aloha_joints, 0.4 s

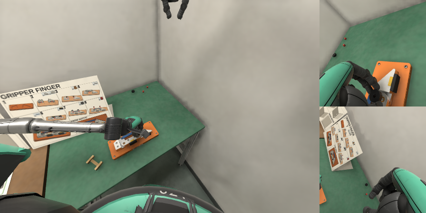R joints 115 13 -74 57 -66 86 158, 498 42 532, 0 0 -100, 26 97 0, 7, tips 16 31 125, 15 63 125, 6 43 74, -10 41 66, -21 39 59. L joints 67 70 -101 136 20 -64 83, 354 177 72, 0 0 -100, -100 6 0, 20, tips 15 -29 125, 24 -63 126, 6 -64 125, -10 -41 60, -21 -40 55. Torso joints 361. Base. Camera 92 14 569, 68 12 -73, 17 -99 0
[1.165, 1.217, -1.764, 2.379, 0.344, -1.123, 1.448, 0.21, 0.015, -0.029, 0.125, 0.024, -0.063, 0.126, 0.006, -0.064, 0.125, -0.010, -0.041, 0.060, -0.021, -0.040, 0.055, 2.013, 0.226, -1.288, 0.991, -1.147, 1.501, 2.762, 0.08, 0.016, 0.031, 0.125, 0.015, 0.063, 0.125, 0.006, 0.043, 0.074, -0.010, 0.041, 0.066, -0.021, 0.039, 0.059, 0.361, 0.000, 0.000, 0.000]

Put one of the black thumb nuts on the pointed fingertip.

[1.153, 1.212, -1.768, 2.372, 0.327, -1.118, 1.455, 0.06, 0.015, -0.030, 0.125, 0.024, -0.063, 0.126, 0.006, -0.063, 0.125, -0.010, -0.041, 0.064, -0.021, -0.039, 0.057, 2.013, 0.225, -1.288, 0.991, -1.147, 1.501, 2.761, 0.07, 0.016, 0.031, 0.125, 0.015, 0.063, 0.125, 0.006, 0.043, 0.074, -0.010, 0.041, 0.065, -0.021, 0.039, 0.059, 0.361, 0.000, 0.000, 0.000]
